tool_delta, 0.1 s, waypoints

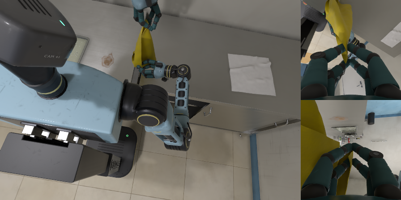R 24 765 460, -89 35 30, -32 -1 -95, 0, tips 18 -3 132, 19 7 134, -19 8 132, -19 -4 132. L 48 511 501, 31 93 -17, 86 -20 46, 0, tips 19 -2 130, 19 -14 130, -19 -7 131, -19 3 131. Camera 1822, 9 93 35, 100 -9 0

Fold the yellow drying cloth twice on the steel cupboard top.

R475500491t500523486i500465476m500469478r500533477 L492506476500500499501t500483488i500529483m500530480r500471479
